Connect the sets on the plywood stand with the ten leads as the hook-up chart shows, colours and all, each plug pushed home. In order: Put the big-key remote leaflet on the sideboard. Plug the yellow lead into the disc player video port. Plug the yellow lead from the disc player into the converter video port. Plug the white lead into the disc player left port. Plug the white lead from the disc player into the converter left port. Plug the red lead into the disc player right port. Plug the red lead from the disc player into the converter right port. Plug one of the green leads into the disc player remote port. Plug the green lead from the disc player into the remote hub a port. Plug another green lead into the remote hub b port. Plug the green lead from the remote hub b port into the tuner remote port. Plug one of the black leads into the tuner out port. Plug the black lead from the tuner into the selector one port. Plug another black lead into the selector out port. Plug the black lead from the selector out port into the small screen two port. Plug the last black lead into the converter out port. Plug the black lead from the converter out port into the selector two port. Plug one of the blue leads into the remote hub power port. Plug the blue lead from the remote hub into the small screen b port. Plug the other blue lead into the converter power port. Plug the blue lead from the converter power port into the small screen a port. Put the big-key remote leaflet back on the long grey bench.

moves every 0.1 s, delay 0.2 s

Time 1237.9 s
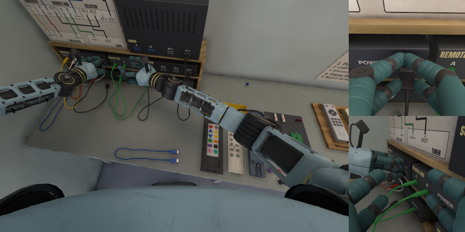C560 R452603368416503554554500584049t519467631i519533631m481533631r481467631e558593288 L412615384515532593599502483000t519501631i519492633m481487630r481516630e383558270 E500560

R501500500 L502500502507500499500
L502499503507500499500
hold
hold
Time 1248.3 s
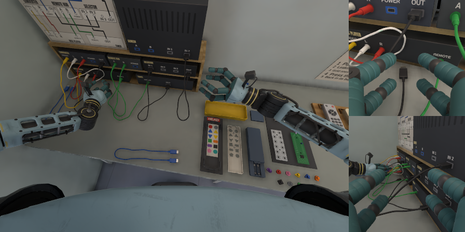C560 R530596343409496542542501591049t519467631i519533631m481533631r481467631e618580254 L412633364485527595599502515025t519521631i519480631m481479631r481521631e383569266 E500560

R490521525500498499500 L494515526
R491513515 L496508517
R494506507
L499500502
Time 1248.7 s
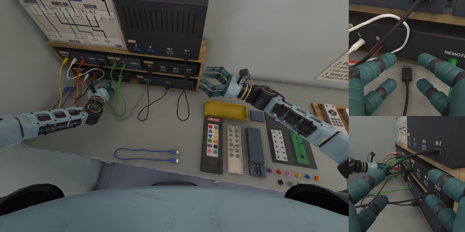C560 R529603352408495538538501592049t519467631i519533631m481533631r481467631e611585262 L410640373483529594599502517025t519521631i519480631m481479631r481521631e388572272 E500560

hold
hold
hold
hold
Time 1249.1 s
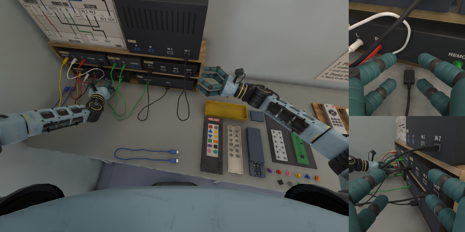C560 R528605354408496538538501592049t519467631i519533631m481533631r481467631e610586263 L410640374483529594599502517025t519521631i519480631m481479631r481521631e389572273 E500560

hold
L499500499
hold
L499500499
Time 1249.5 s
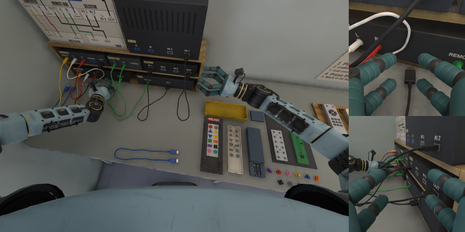C560 R528605354408496538538501592049t519467631i519533631m481533631r481467631e610586263 L410640374483529594599502517025t519521631i519480631m481479631r481521631e389572273 E500560

hold
hold
L500499500m500501500
L500499502
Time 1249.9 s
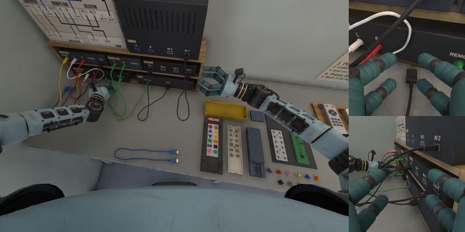C560 R528605354408496538538501592049t519467631i519533631m481533631r481467631e610586263 L409640374483529594599502517025t519521631i519480631m481479631r481521631e389572273 E500560

L500499504499501500500
L501500505
L501500505
L502501505499501500500
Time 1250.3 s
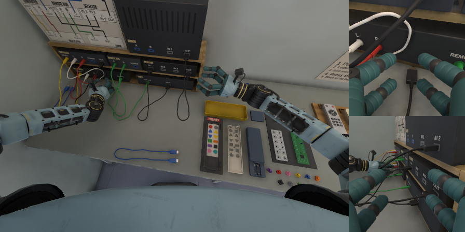C560 R528605354408496538538501592049t519467631i519533631m481533631r481467631e610586263 L409640375483529594599503517025t519521631i519480631m481479631r481521631e389572273 E500560

L501501506
L501502506499502500500
L501503506
L500503505
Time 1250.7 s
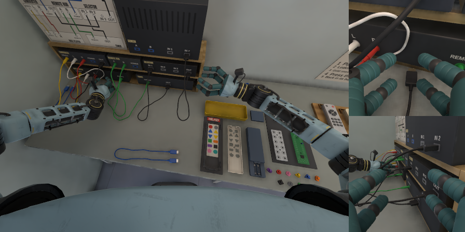C560 R528605354408496538538501592049t519467631i519533631m481533631r481467631e610586263 L410641377484531594599503516025t519521631i519480631m481480631r481521631e390573274 E500560

L500503505499502500500
L500503505
L501503506499502499500
L501504505
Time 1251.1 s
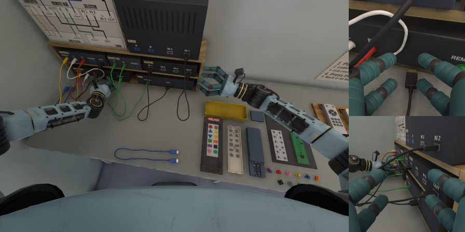C560 R528605354408496538538501592049t519467631i519533631m481533631r481467631e610586263 L410642379486531594599503514025t519521631i519480631m481480631r481521631e391573275 E500560

L501505505499502500500
L501506503
L501506502
L500506501
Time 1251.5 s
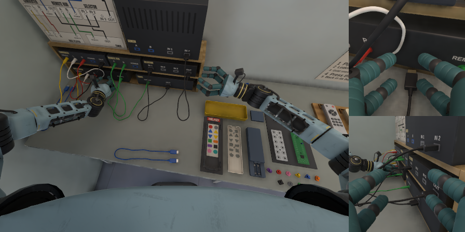C560 R528605354408496538538501592049t519467631i519533631m481533631r481467631e610586263 L410644381488532594599502512025t519521631i519480631m481480631r481521631e393574276 E500560

L499505501
L499504501
hold
Lr500499500
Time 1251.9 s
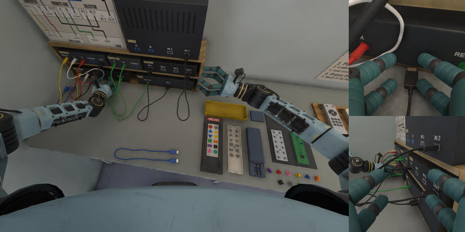C560 R528605354408496538538501592049t519467631i519533631m481533631r481467631e610586263 L410646382489533594599503511025t519521631i519480631m481480631r481521631e394575277 E500560

hold
hold
hold
hold
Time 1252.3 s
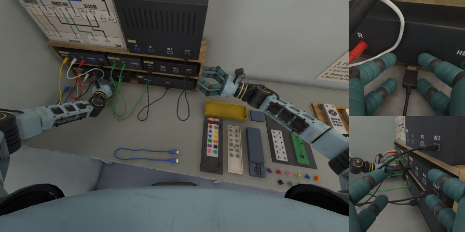C560 R528605354408496538538501592049t519467631i519533631m481533631r481467631e610586263 L410647382489533594599503511025t519521631i519480631m481480631r481521631e395576277 E500560

hold
L501500500
L501501500
L501502500
hold
L500501499
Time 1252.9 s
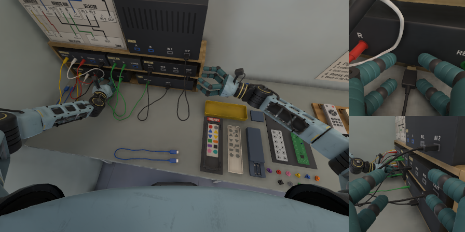C560 R528605354408496538538501592049t519467631i519533631m481533631r481467631e610586263 L410647382489533594599503511025t519521631i519480631m481480631r481520631e395576278 E500560

L500501499t500495500i500505500m500504500r500495500
hold
Lt500495500i500505500m500504500
Lt500495500i500505500m500504500r500495500
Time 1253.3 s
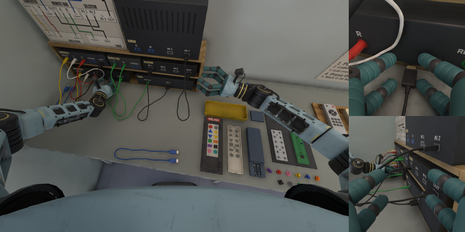C560 R528605354408496538538501592049t519467631i519533631m481533631r481467631e610586263 L410647383489533594599503511023t519520631i519480631m481480631r481520631e395577278 E500560

Lt500495500i500505500m500499500r500501500
Lt500495500i500505500m500499500r500501500
L500500499t500495500i500505500
Lt500495500i500505500
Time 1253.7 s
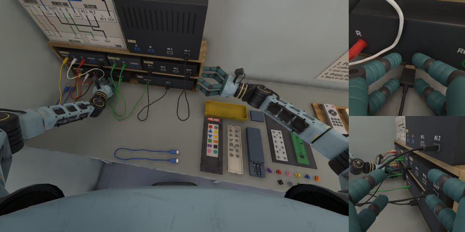C560 R528605354408496538538501592049t519467631i519533631m481533631r481467631e610586263 L410648383489533594599503511009t519512631i519487631m481482631r481517631e395577278 E500560

Lt500495500i500505500
Lt500499499i500502499m500502499r500498499
Lt500497498i500506497m500508498r500492498
Lt500493496i500513493m500514495r500485495
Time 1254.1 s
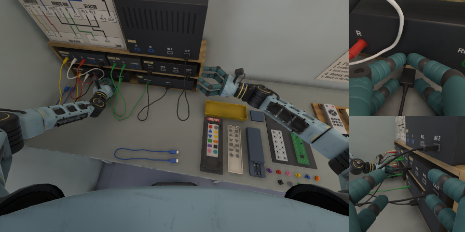C560 R528605354408496538538501592049t519467631i519533631m481533631r481467631e610586263 L410648383489533594599503511000t519507631i519492631m481482631r481517631e395577278 E500560

L500501499t500489494i500518490m500519492r500480491
Li500516491
Lr500484493
Lt500490495i500516491
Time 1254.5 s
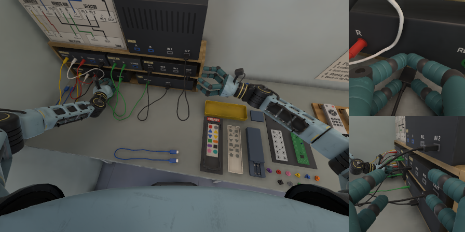C560 R528605354408496538538501592049t519467631i519533631m481533631r481467631e610586263 L410648383489533594599503511000t519505630i519495630m481487629r481511629e395577278 E500560

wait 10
L500501500
hold
hold
hold
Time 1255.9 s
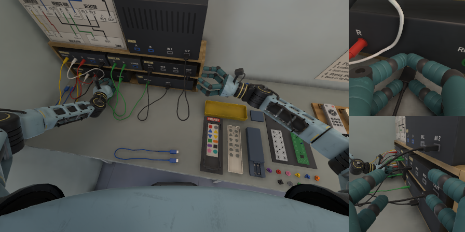C560 R528605354408496538538501592049t519467631i519533631m481533631r481467631e610586263 L410648383489533594599503511000t519505630i519495630m481488629r481510629e395577278 E500560

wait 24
L500498499t500491495i500515492m500514494r500488494
L501496499t500499499i500505497m500506498r500495498
Lt500511501i500491500m500496501r500506501
L501496499t500516501i500484501m500491502r500512502
Lt500514501i500484502m500490502r500512502
Lm500490502
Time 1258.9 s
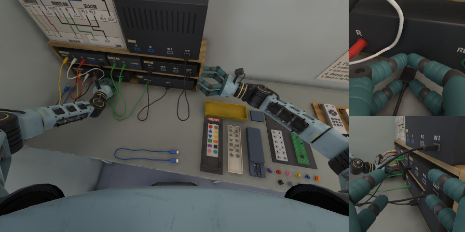C560 R528605354408496538538501592049t519467631i519533631m481533631r481467631e610586263 L410647382489533594599503511000t519508630i519494629m481487629r481511629e395576278 E500560

Lm500496501r500503501
Li500498500m500499500
hold
hold
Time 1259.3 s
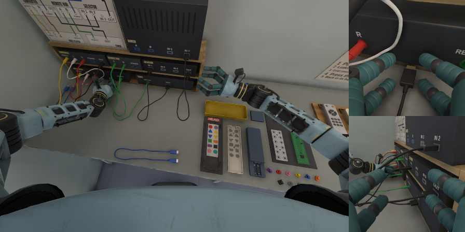C560 R528605354408496538538501592049t519467631i519533631m481533631r481467631e610586263 L410647382489533594599503511028t519522631i519478631m481477631r481522631e395576278 E500560

L500499499500501500500m500501500
L500500500500502500500
L499500501500504500500t500498500i500504499m500504499r500496499
L500500501501505500500t500495499i500509498m500509498r500490498
L500500501501507499500t500499500i500503499m500503499r500496499
L500500502501507499500i500498501m500498501r500502501
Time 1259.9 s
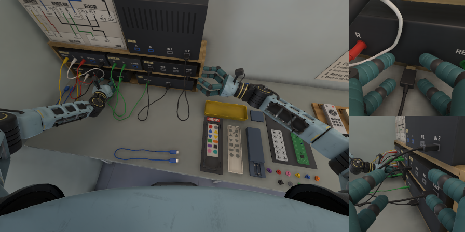C560 R528605354408496538538501592049t519467631i519533631m481533631r481467631e610586263 L410647383490533594600503509027t519522631i519478631m481478631r481521631e395576278 E500560

L500500502500508500500t500501501i500496501m500497501r500504501
L500500502500508500500
L500499502500507500500
L499499501500506500500
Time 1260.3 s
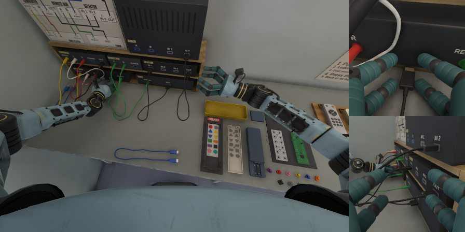C560 R528605354408496538538501592049t519467631i519533631m481533631r481467631e610586263 L410647383498532595600502502024t519520631i519481631m481480631r481519631e395577277 E500560

hold
hold
hold
hold
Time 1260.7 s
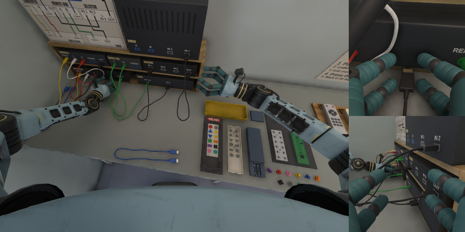C560 R528605354408496538538501592049t519467631i519533631m481533631r481467631e610586263 L410647384504532595600502495024t519520631i519480631m481480631r481520631e395577277 E500560

hold
hold
hold
L501499499
L501498499
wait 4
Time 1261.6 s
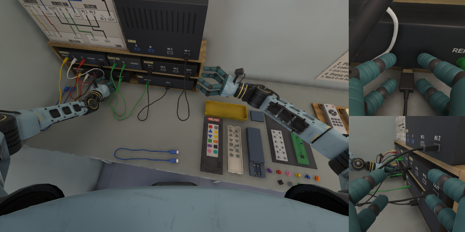C560 R528605354408496538538501592049t519467631i519533631m481533631r481467631e610586263 L410647384505532595600502494024t519520631i519480631m481480631r481520631e394576277 E500560

L501500498
L501501498
hold
L500501499t500494500i500504500m500505500r500494500
L500501499
Lt500494500i500505500m500505500r500494500
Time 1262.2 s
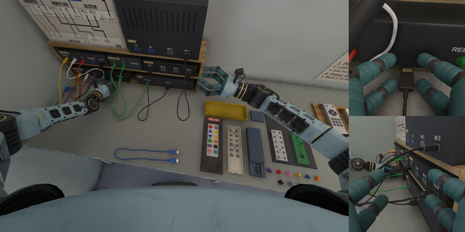C560 R528605354408496538538501592049t519467631i519533631m481533631r481467631e610586263 L410647384505532595600502494024t519520631i519480631m481480631r481520631e395577277 E500560

Lt500494500i500504500m500506500
Lt500494499i500504500m500501499r500499499
Lt500494500i500504500m500501499
Lt500495500i500504500
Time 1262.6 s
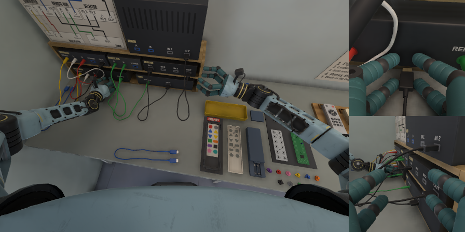C560 R528605354408496538538501592049t519467631i519533631m481533631r481467631e610586263 L410648384505532595600502494012t519513631i519484631m481482632r481516632e395577277 E500560

Lt500495500i500504500
Li500504500m500501500
Li500504500
Li500505500
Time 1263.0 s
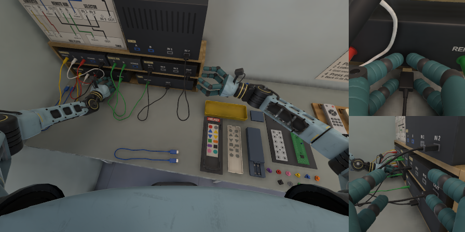C560 R528605354408496538538501592049t519467631i519533631m481533631r481467631e610586263 L410648384505532595600502494001t519506631i519489631m481482631r481517631e395577277 E500560

Li500505500
L500501499t500498499i500503499m500503499r500497499
Lt500494497i500508496m500510497r500491497
Lt500489495i500514492m500516494r500484494
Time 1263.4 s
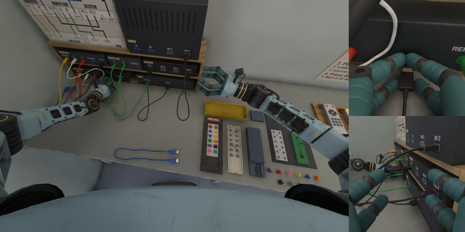C560 R528605354408496538538501592049t519467631i519533631m481533631r481467631e610586263 L410648384505532595600502494000t519505631i519492632m481482631r481516631e395577277 E500560

Lt500487493i500518489m500521491r500481491
Li500518490r500482492
hold
hold
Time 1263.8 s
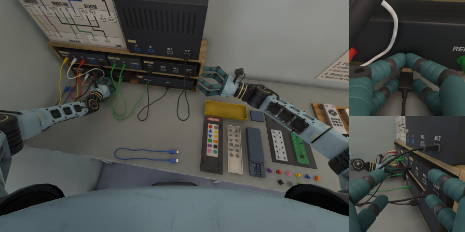C560 R528605354408496538538501592049t519467631i519533631m481533631r481467631e610586263 L410648384505532595600502494000t519503630i519493631m481483631r481514630e395577277 E500560

L501499497500500500500t500483490i500526484m500529485r500474486
L501498495t500479486i500532477m500536479r500468480
L500495492t500478485i500533476m500536478r500467479
L500491489501500500500t500479486
L499486485502500500500
L499484482503500500500
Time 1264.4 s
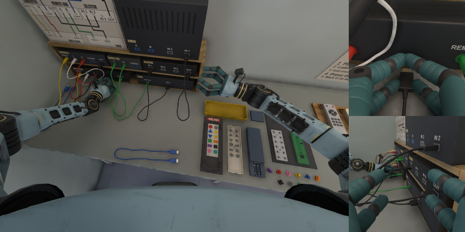C560 R528605354408496538538501592049t519467631i519533631m481533631r481467631e610586263 L410647383505532595600503494000t519502629i519493630m481484631r481514630e394577276 E500560

L499482476503499499500
L499480470504499499500
L500478465505498500500
L501477463505498500500
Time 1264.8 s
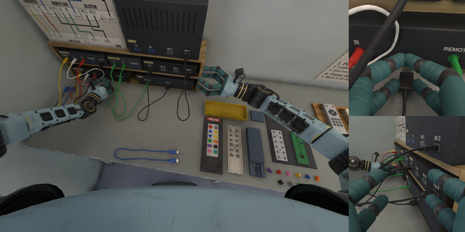C560 R528605354408496538538501592049t519467631i519533631m481533631r481467631e610586263 L410643378504530595600503495000t519502629i519493630m481484631r481514630e389573272 E500560

L503474465505499500500
L505470467506500500500
L507466470506502499500
L510464472506503499500
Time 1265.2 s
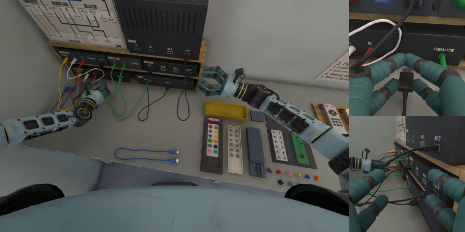C560 R528605354408496538538501592049t519467631i519533631m481533631r481467631e610586263 L410636367502525597600503497000t519502629i519493630m481484631r481514630e382569264 E500560

L512463474506503500500
L514463476507503500500
L518466481506503500500
L522469485505503500500
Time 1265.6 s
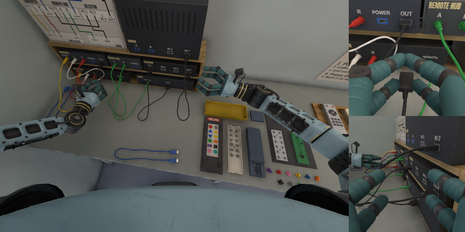C560 R528605354408496538538501592049t519467631i519533631m481533631r481467631e610586263 L413625358504520598600502495000t519502629i519493630m481484631r481514630e377563256 E500560

L527474490504504500500
L532478492502504500500
L538480493501504499500
L542482494501504500500
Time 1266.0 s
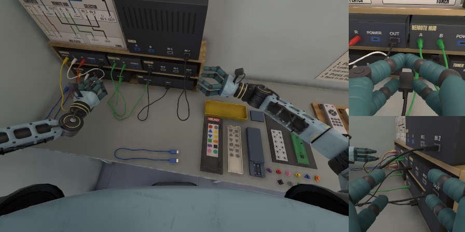C560 R528605354408496538538501592049t519467631i519533631m481533631r481467631e610586263 L420615353507515599600503492000t519502629i519493630m481484631r481514630e375560251 E500560

L545485494501504500500
L545489494500504500500e507506519
L544494495499503500500
L543497496498502500500
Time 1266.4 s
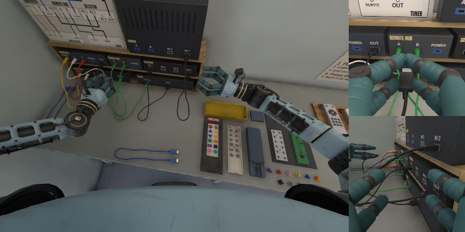C560 R528605354408496538538501592049t519467631i519533631m481533631r481467631e610586263 L434609351512514598599503488000t519502629i519493630m481484631r481514630e377561255 E500560

L543499498498502500500
L543499499497501500500
L542500502497501501500
L540500504497501501500
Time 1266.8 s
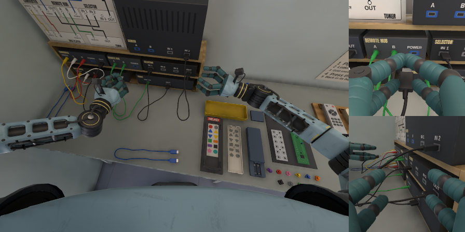C560 R528604354408496538538501592049t519467631i519533631m481533631r481467631e610586263 L448608350514515598599502486000t519502629i519493630m481484631r481514630e380565263 E500560

L536501506
L532502506498501500500
L526502505498501500500
L521501503
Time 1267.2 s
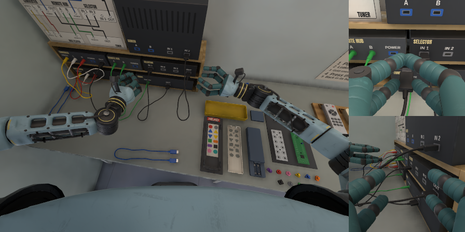C560 R528604354408496538538501592049t519467631i519533631m481533631r481467631e610585263 L459608352514518597599503485000t519502629i519493630m481484631r481514630e385568270 E500560

L515500502
L510500501499500500500
hold
hold
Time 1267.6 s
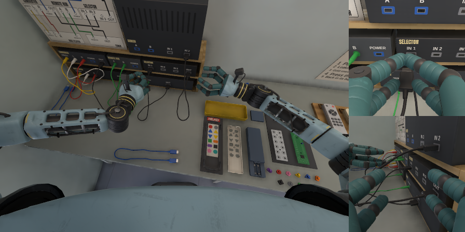C560 R528604354408496538538501592049t519467631i519533631m481533631r481467631e610585263 L466609353515520597599503484000t519502629i519493630m481484631r481514630e389570275 E500560

hold
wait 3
L499500499
hold
hold
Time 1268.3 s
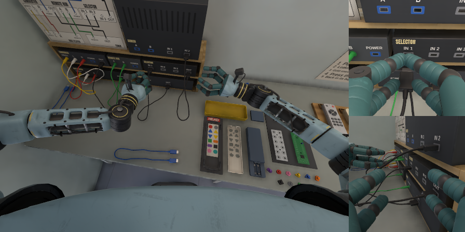C560 R528604354408496538538501592049t519467631i519533631m481533631r481467631e610585263 L468609354515521597599502484000t519502629i519493630m481484631r481514630e390571276 E500560

hold
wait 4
L502500499
L506500499499500500500
L513500502498500500500
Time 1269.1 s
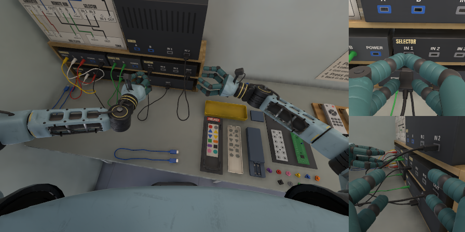C560 R528604354408496538538501592049t519467631i519533631m481533631r481467631e610585263 L468609354515521597599502484000t519502629i519493630m481484631r481514630e390571276 E500560

L519500505497499500500e517498519
L525501510496499501500e523495526
L528503513496498501500e528491531
L527504517495498501500e530489531
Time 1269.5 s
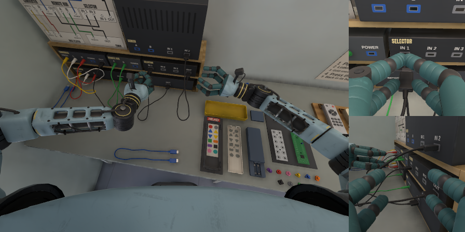C560 R528604354408496538538501592049t519467631i519533631m481533631r481467631e610586263 L471610354515522596599502485000t519502629i519493630m481484631r481514630e393571278 E500560

L525503519495498501500e530487529
L522502519495499501500e528484525
L518502518494499501500e526482522
L515502517494499501500e523481519
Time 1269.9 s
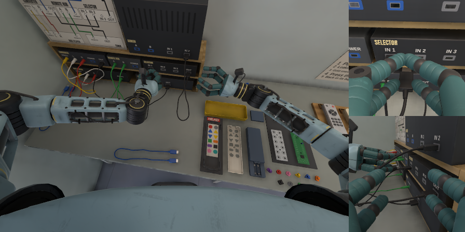C560 R528604354408496538538501592049t519467631i519533631m481533631r481467631e610585263 L480611360512528595599503487000t519502629i519493630m481484631r481514630e404567290 E500560

L512502517495500501500e521481517
L509502515495500501500e518483513
L506501512e514485510
L504500508497500500500e511488507
